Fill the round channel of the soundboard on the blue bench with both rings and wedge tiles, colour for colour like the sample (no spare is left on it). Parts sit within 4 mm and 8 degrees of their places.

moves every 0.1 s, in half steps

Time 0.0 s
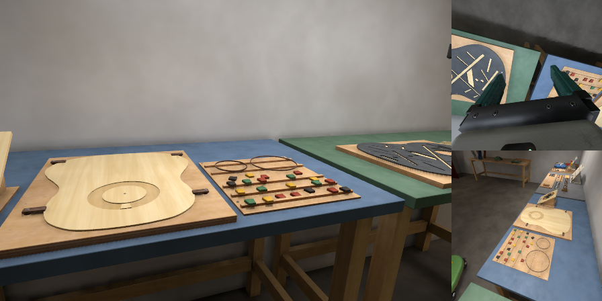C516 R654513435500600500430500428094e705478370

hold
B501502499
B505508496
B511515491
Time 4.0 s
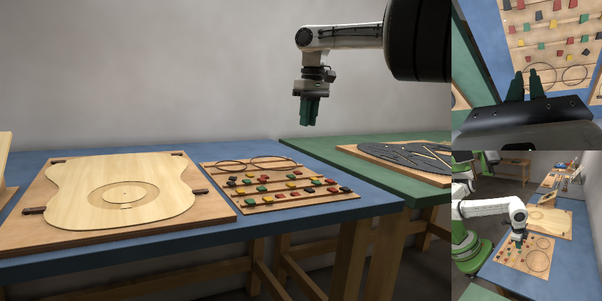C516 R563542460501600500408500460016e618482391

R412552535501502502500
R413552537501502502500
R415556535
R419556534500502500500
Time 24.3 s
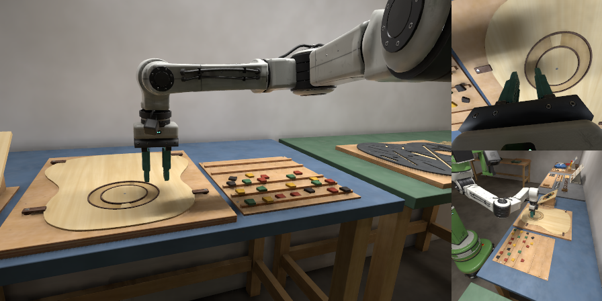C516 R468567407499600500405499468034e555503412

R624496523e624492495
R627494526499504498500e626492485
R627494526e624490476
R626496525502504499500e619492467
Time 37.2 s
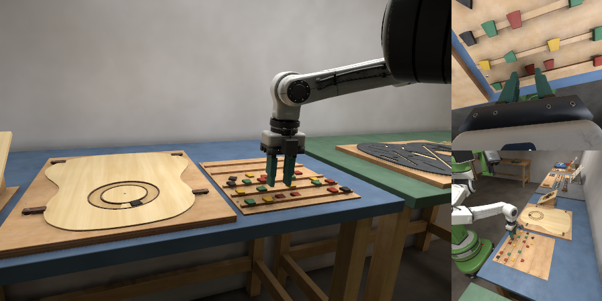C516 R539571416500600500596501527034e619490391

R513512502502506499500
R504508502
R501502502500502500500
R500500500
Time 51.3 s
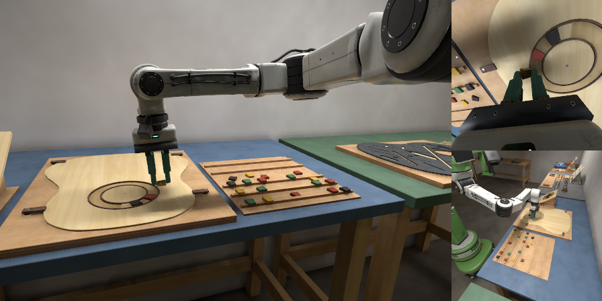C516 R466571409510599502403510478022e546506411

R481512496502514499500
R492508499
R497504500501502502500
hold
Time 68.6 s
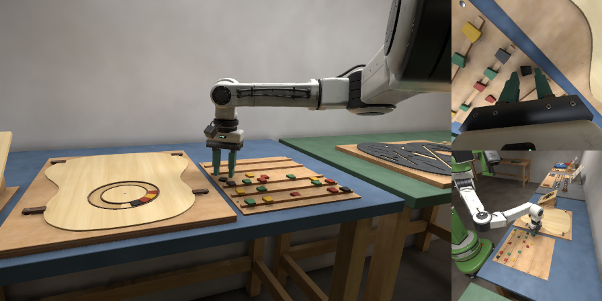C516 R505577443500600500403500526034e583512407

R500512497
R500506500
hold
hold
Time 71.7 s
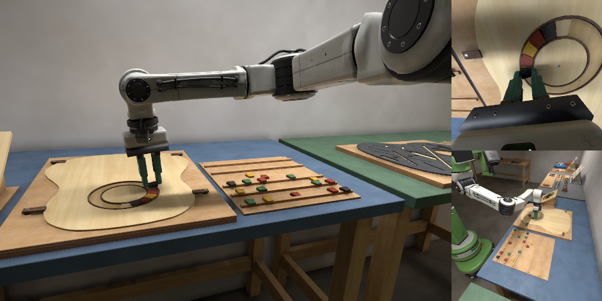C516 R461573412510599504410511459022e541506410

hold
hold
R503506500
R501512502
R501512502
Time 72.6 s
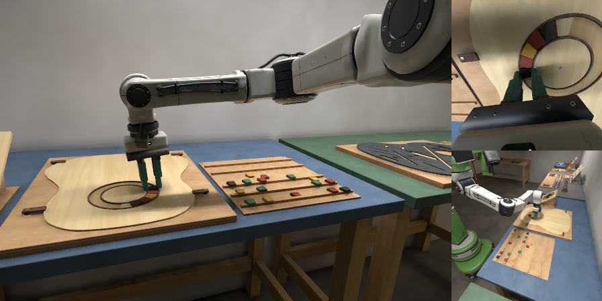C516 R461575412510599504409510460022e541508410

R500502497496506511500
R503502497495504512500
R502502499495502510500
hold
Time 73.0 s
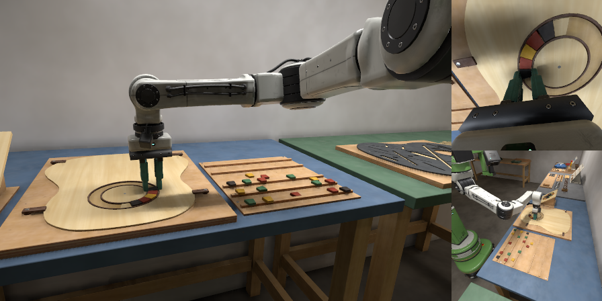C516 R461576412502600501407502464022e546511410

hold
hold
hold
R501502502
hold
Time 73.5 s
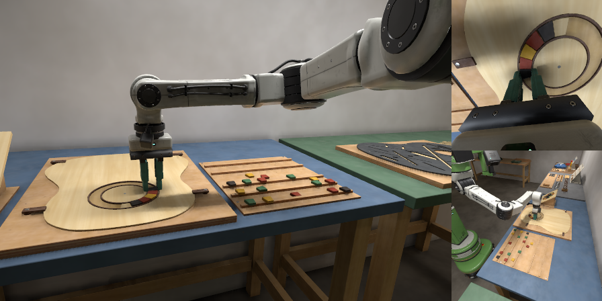C516 R461576412501600500407501464022e546511410

hold
hold
R503502500500500500515
R503502500500500500512
hold
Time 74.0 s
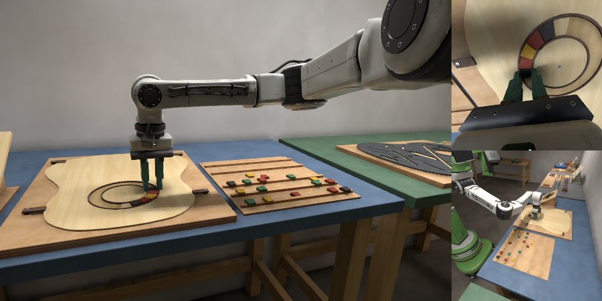C516 R461576412501600500407501463024e547511410

hold
hold
hold
R499496498
R499488498
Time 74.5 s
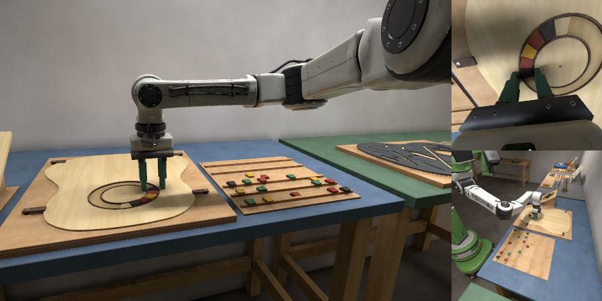C516 R461576412501600500407501464034e547511410

R510476499e512480505
R529468504500498500500
R555466509
R578470512500496500500
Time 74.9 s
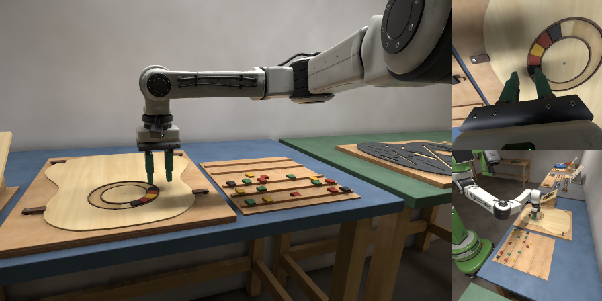C516 R467570413501600500407501463034e553507412

R597476515500496500500e595486501
R605486516e603488494
R608492516500496500500e606496486
R609496518e605498479
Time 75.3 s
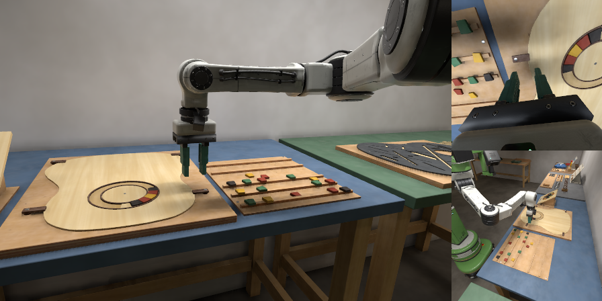C516 R489566417500600501408501460034e575505411

R608500516499498498500e602492475
R605506516499498498500e599494469
R602508516500496500500e594500463
R599510516500496500500e586502459
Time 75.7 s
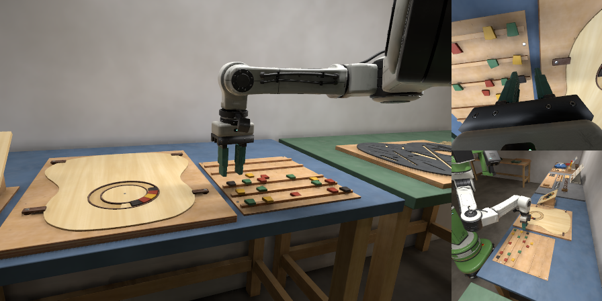C516 R512567420500600501409500458034e596505404

R585514514e570502462
R567518511499498498500e554506468
R546518505500496500500e533506477
R528518502500496500500
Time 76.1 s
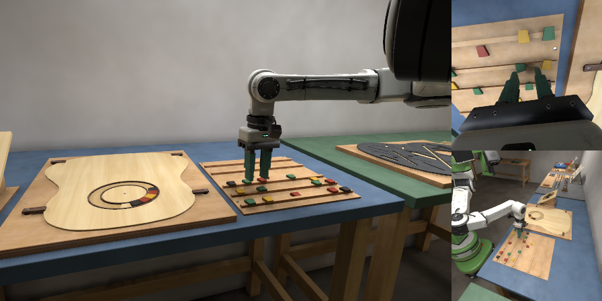C516 R527571423500600500410500456034e609506397

R513512502
R504508502500498500500
hold
hold
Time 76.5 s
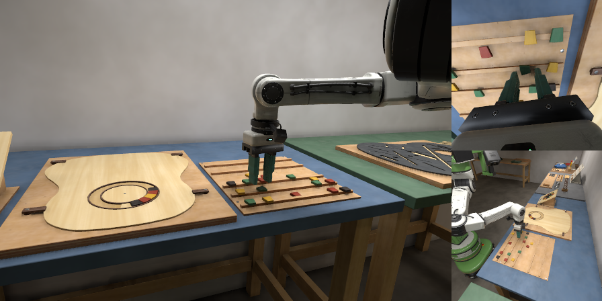C516 R529573423500600500411500454034e610507396

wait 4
R499498498
hold
hold
hold
R503512503
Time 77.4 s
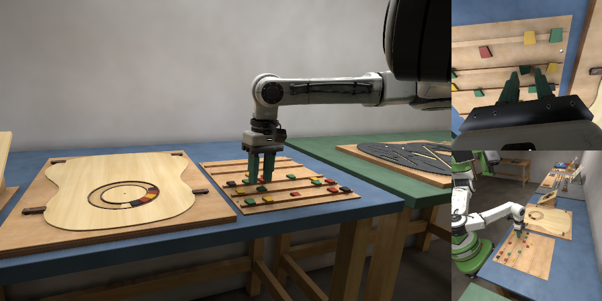C516 R528573423500600500411500454034e610507396

R504524505500498500500
R504524505
R504516502
hold
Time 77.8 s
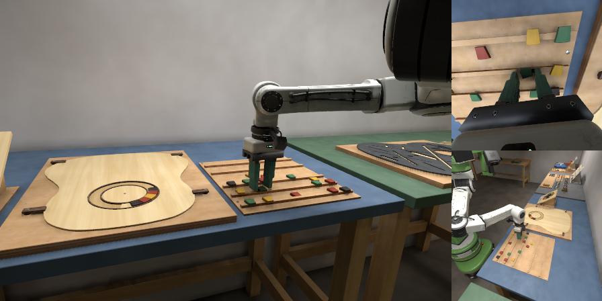C516 R529577424500600500411500454034e610509395

hold
hold
R500498500500500500479
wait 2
R500500500
hold
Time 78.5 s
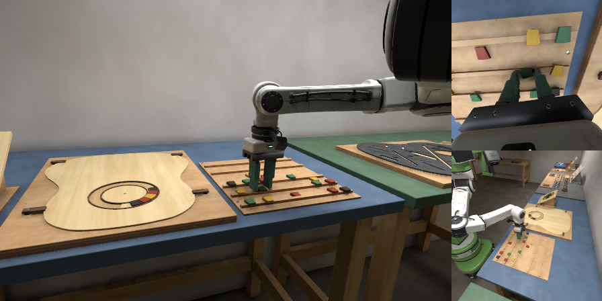C516 R529577424500600500411500454029e610509395

hold
hold
hold
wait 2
R497490500
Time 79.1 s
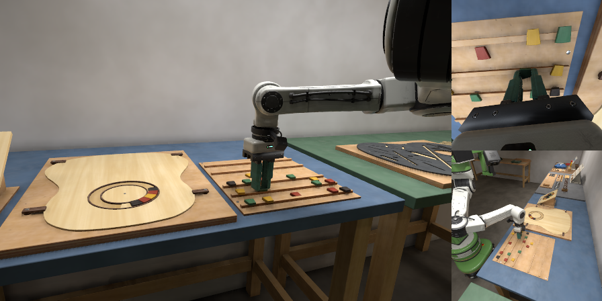C516 R529577424500600500411500454022e610509395

R494480500
R479472497502496499500
R456470495502492499500
R430472494502490496500e440482540
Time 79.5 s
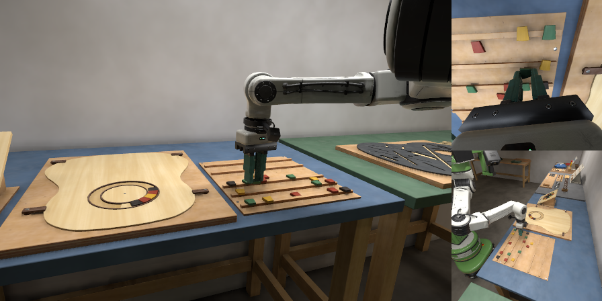C516 R524572423500600501413501451022e606507398

R410476492502492496500e419484547
R396482491503492497500e404488547
R387488490502492499500e394494542
R384490490502490499500e389494536
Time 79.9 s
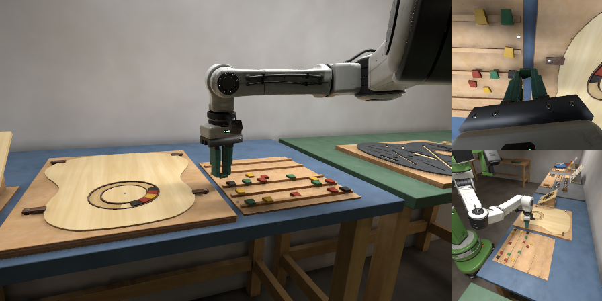C516 R500568421503600502416504445022e586504408

R386492489503490497500e390496528
R388498488503492497500e383498520
R386504489502492499500e384500511
R393510491502492499500e390502504
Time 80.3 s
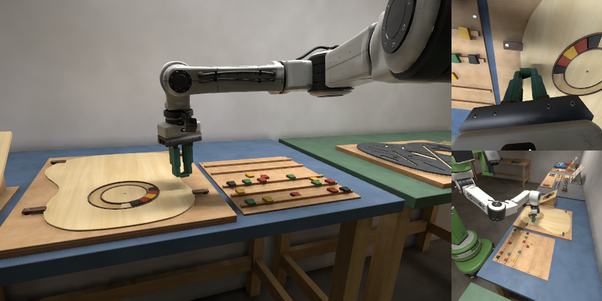C516 R478568419505600504420506440022e561503412

R404514492503492497500
R423514492503490497500
R441514492502490499500
R462514495503492500500
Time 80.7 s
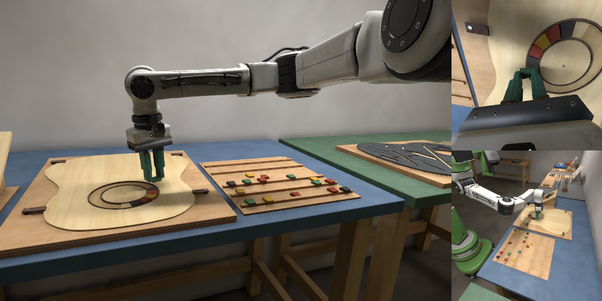C516 R461571417507600505424509435022e543505411

R477512498503492497500
R490508501
hold
hold
hold
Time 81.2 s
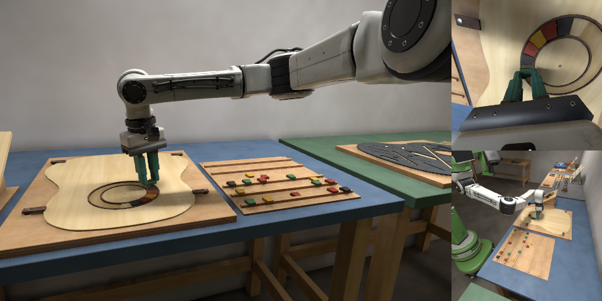C516 R458573417508599507427511433022e539506410

R500500500
hold
R500504500
R500508500
R500510500
R499508498
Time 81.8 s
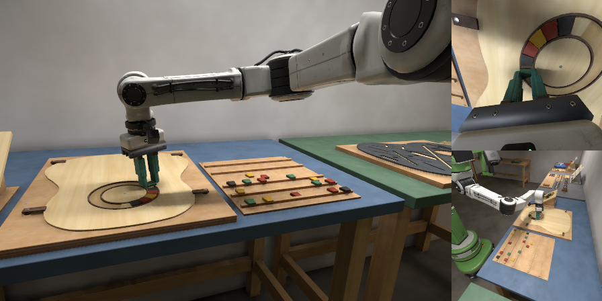C516 R458575417508599507427511433022e539507410

R499504496500504500500
R499502493500506500500
R500502494497506505500
R503502497492506509500e521506503
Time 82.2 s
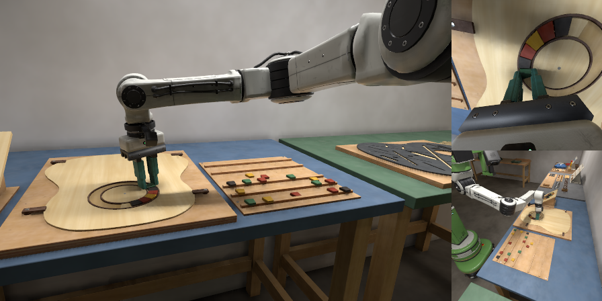C516 R458575416507600506424509435022e539508410

R503502500491504511500
R501500502494502508500
R501500502497500505500
hold
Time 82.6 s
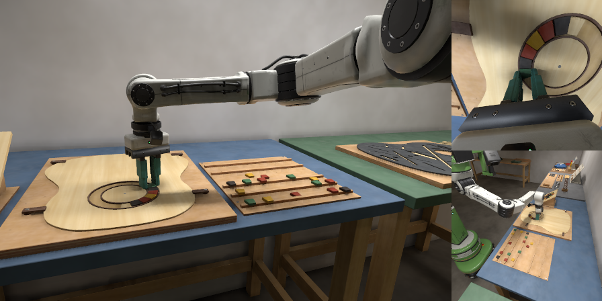C516 R458576416501600501423501436022e543509410

R502500499500500500500
hold
R500498500500500500514
R500498500500500500512
hold
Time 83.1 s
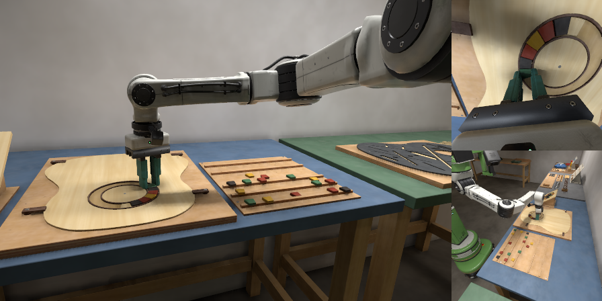C516 R458576416501600501423501436022e543509410

hold
hold
R500490500
R504480499
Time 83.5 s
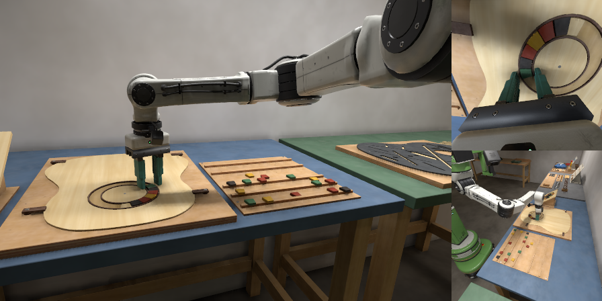C516 R458575416501600501423501436034e543509410

R520470499500490500500
R541466499500480500500
R567468499500466500500e569476510
R590478498499454498500e587476507
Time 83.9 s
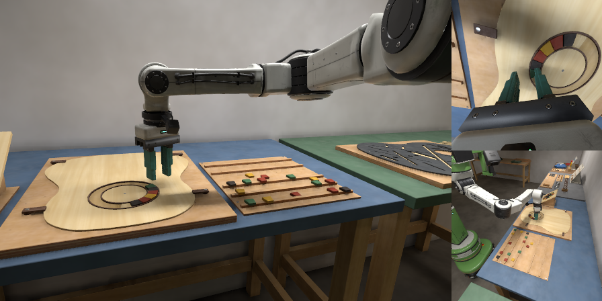C516 R467569416501600501433501426034e552505412

R601488499499446498500e598486501
R602496497497442500500e603490494
R602500497497440500500e603488489
R602500497500440500500e601484483
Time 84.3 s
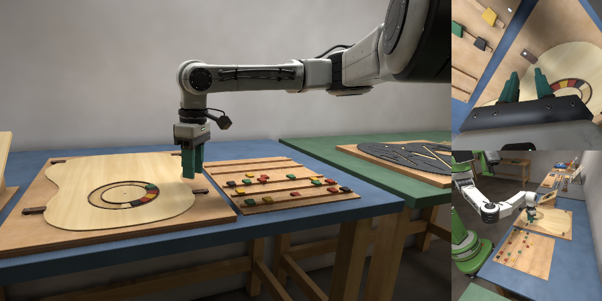C516 R488567416500600500469500405034e574502411

R601504499500442500500
R595508501499444498500
R579514501499452498500
R558516501500462500500
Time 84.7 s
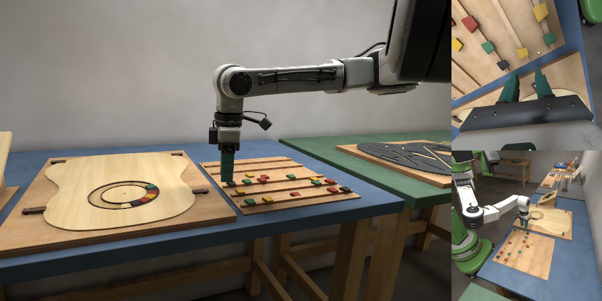C516 R508569416500600500509500400034e593500406

R537518500500476500500
R520516499499486498500
R507512499
R503506500500498500500
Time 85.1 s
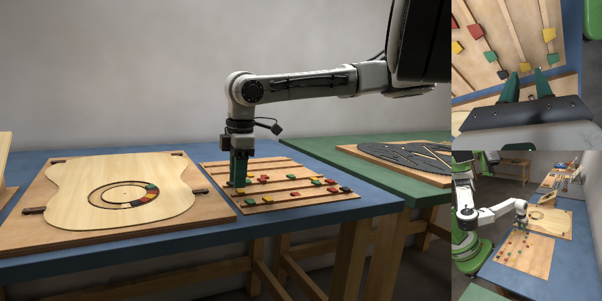C516 R513572416500600500522500402034e598501404

hold
R500500500
hold
hold
R503514500
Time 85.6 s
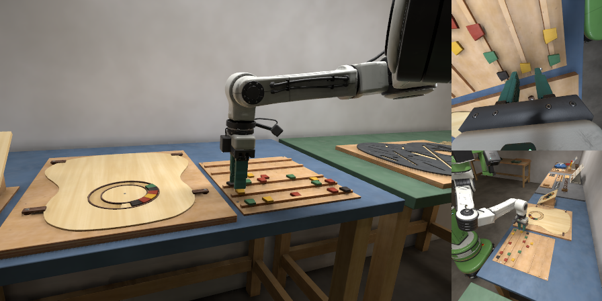C516 R514573416500600500522500402034e598502404

R507526502
R507524502
R504512499
R502504499
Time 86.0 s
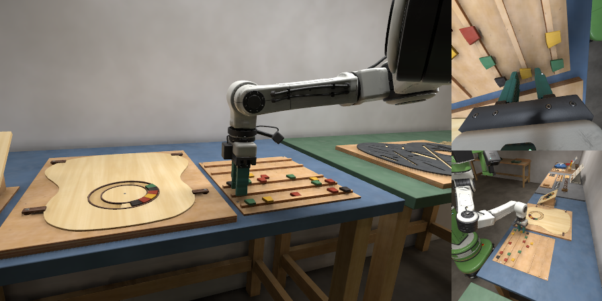C516 R515577416500600500522500402034e599505403

hold
R499500498
R499500498500500500479
hold
hold
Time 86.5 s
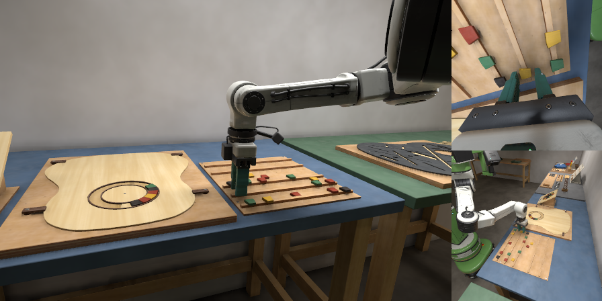C516 R515577416500600500522500402034e598505403

hold
hold
hold
hold
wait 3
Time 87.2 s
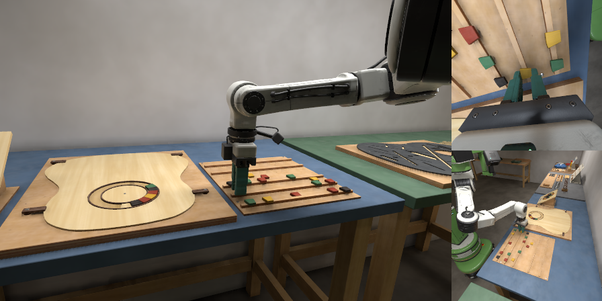C516 R515577416500600500522500402022e598505403

R500490500
R496480501
R479470500502510499500e479482512
R457468499502520499500e460482521
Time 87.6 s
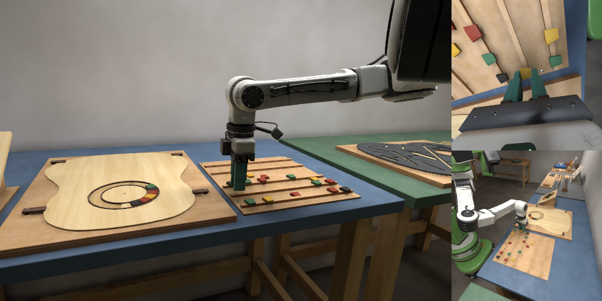C516 R513574416500600500519500402022e597503404

R430472504503526497500e434486530
R410478508504530499500
R391482508504532499500
R382486506504532499500
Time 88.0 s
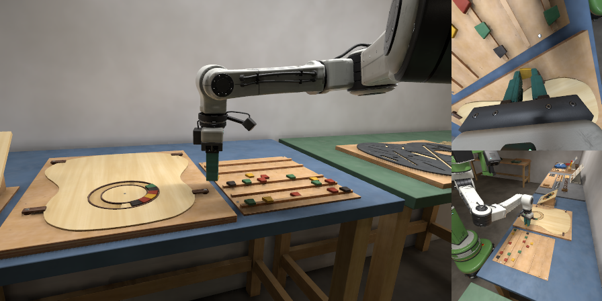C516 R494569417502600503498503400022e579501410

R376492505506532500500e372498519
R375498506507532499500
R384504509507532499500
R399510507506532500500
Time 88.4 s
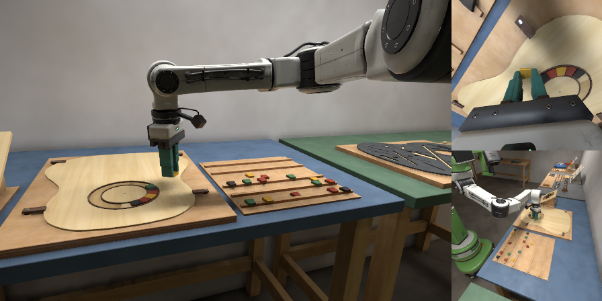C516 R468568418505600506474507404022e551502412

R421512506507532502500
R441514505507530502500
R463514505504524502500e461506491
R480514504503514500500e479504494
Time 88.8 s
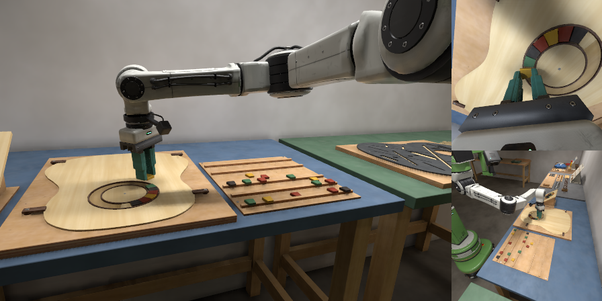C516 R455571419505600508454510412022e537505410

R491510502503506500500e490500498
R496506501e499502498
hold
hold
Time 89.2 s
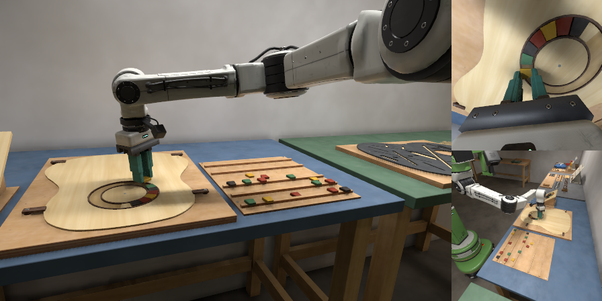C516 R453573420505599509452511413022e536505409

hold
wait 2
R500504500
R500510500500502500500
R502512499
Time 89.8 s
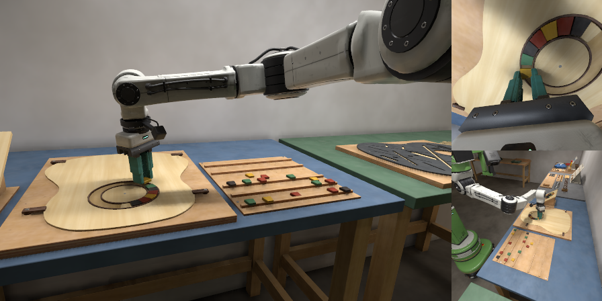C516 R453574420506599509451511413022e536506409

R502510499
R502506496500504500500
R500502494498506501500
R502502493494506505500
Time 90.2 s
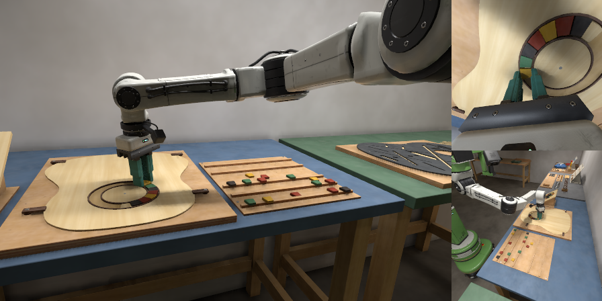C516 R454575419505599509449510415022e536507409

R503502497490506506500
R503502500490504506500
R503502500491502505500
R503502500
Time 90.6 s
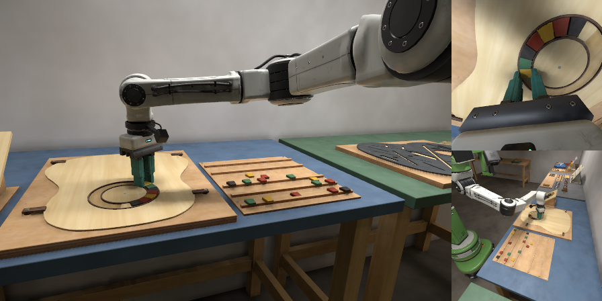C516 R454576419502600502446503416022e539509409

R501502502498500501500
R500502500
hold
R500502500502500499515
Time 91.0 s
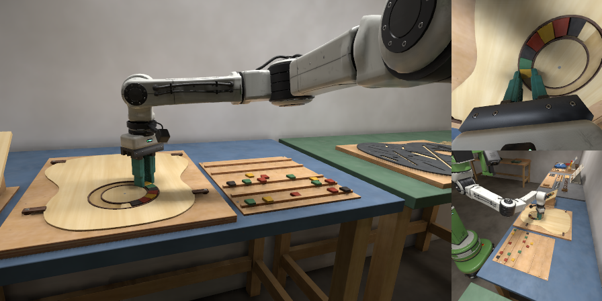C516 R454576419500600501446501416022e539509410

R500502500502500499512
hold
R500502500500500500500
hold
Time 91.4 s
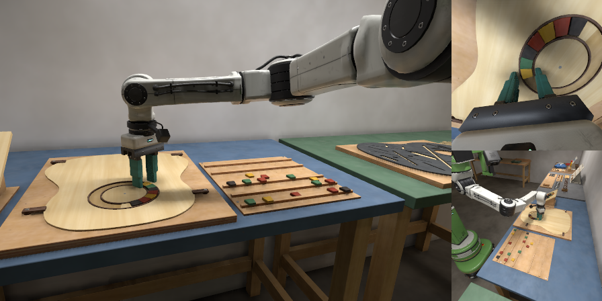C516 R454576419501600501446501416036e539509410

hold
R500500500
R500492500
R504480502500498500500
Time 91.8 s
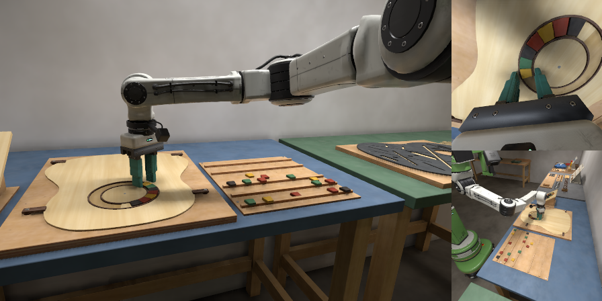C516 R454575419501600501446501416034e539509410

R521472506500490500500
R543472514500482500500e542474512
R566474520500476500500
R586478524500474500500
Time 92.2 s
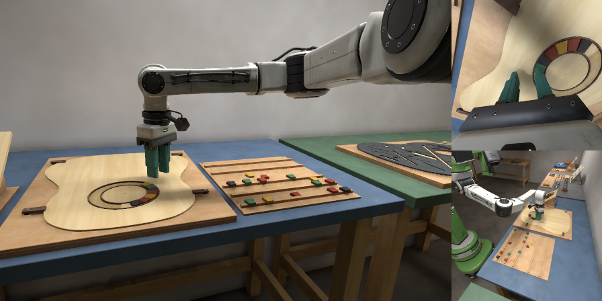C516 R465569422500600501459501409034e548505412

R605482529500474500500
R618482531499474498500e609486499
R624486532499474498500e611482492
R625494530499474498500e612486484
